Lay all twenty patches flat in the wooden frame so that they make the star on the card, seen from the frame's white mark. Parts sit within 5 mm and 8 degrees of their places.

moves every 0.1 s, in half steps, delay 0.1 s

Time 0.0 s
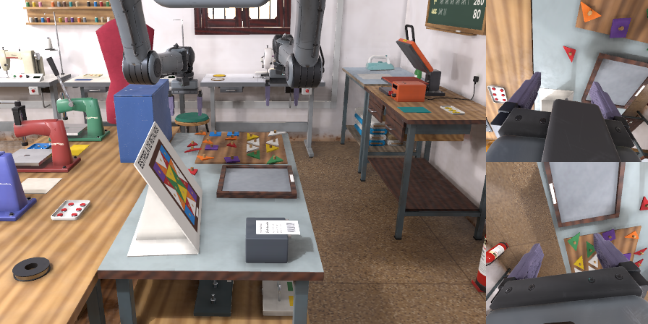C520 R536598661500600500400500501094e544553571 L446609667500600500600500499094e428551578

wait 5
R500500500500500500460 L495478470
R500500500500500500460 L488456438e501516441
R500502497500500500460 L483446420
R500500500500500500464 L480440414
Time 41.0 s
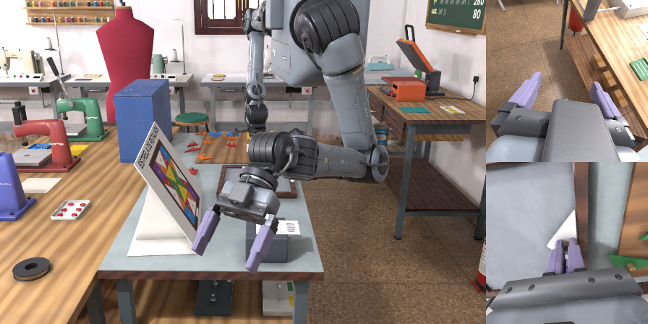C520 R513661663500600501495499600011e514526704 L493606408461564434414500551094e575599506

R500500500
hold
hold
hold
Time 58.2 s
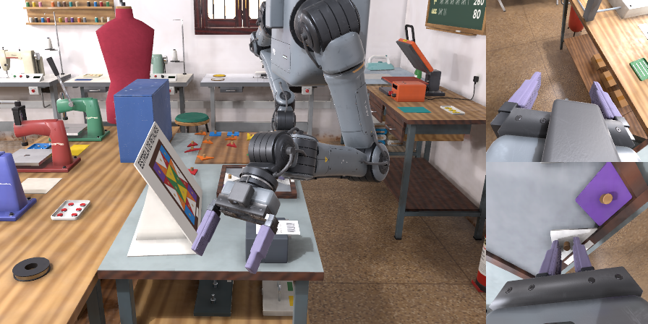C520 R538662637501600500562500578030e520545701 L493606408461564434414500551094e575598506

hold
hold
R500488500
R500476503
R499470514500504500500
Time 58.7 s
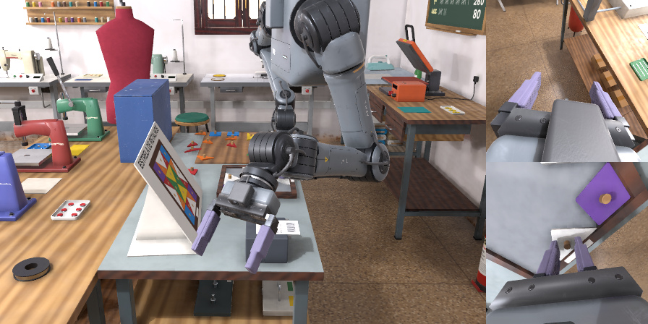C520 R538660637501600500562500578030e520544701 L493606408461564434414500551094e575598506

R499468530502508499500
R499476562504516499500
R495486595506524500500
R494492617507528499500
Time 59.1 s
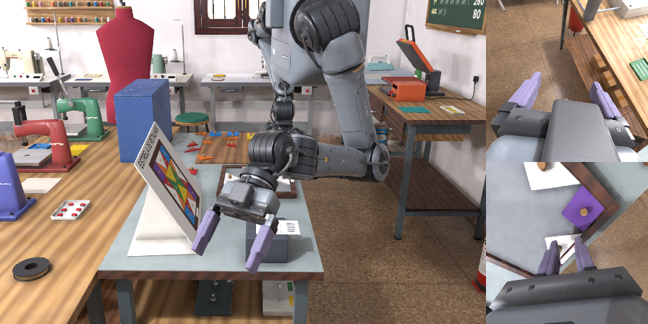C520 R537654651501600502571497570030e517530704 L493606408461564434414500551094e575598506

R493494626507530499500
R493498629508530501500
R495500627508532501500
R495500627508532501500
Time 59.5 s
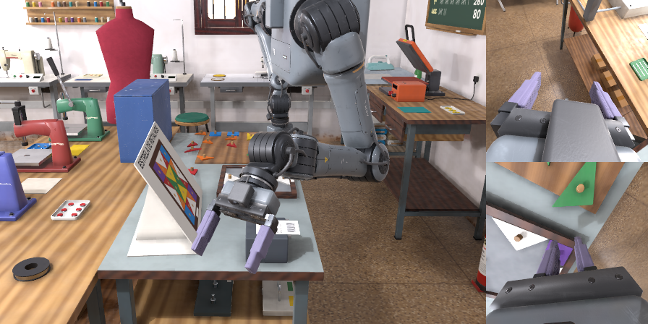C520 R536653676502600507584494554030e515518704 L493606408461564434414500551094e575598506

R493498629508530501500
R493498629508530501500
R495500627510530502500
R495500627510530502500
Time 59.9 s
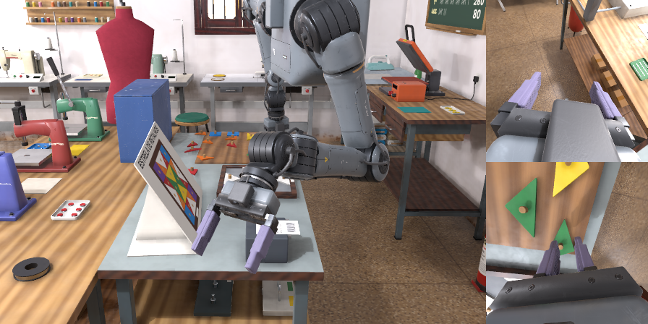C520 R535653705504599513595492532030e513511704 L493606408461564434414500551094e575598506

R495498627508532503500
R493498629510532505500
R493500629510530505500
R493502629510530505500
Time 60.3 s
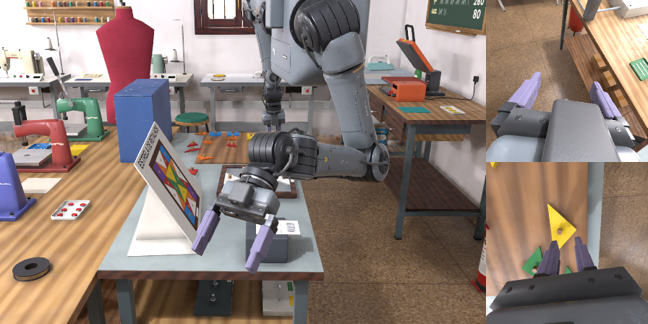C520 R534653733505598518600493507030e514512704 L493606408461564434414500551094e575598506

R495502627510530505500
R495504622510528505500
R494506612510526505500
R494506587508520503500
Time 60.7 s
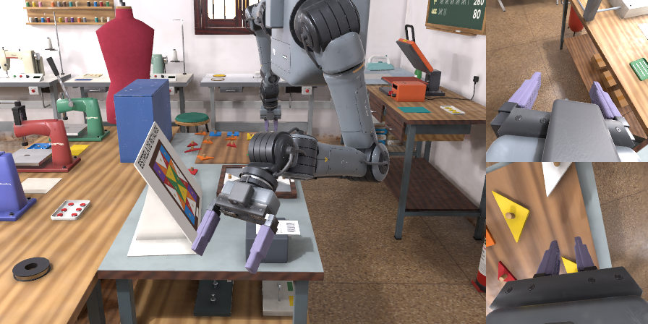C520 R533654761506597523599498484030e516521705 L493606408461564434414500551094e575598506

R496504562507514502500
R499504535504508502500
R500502516501504502500
hold
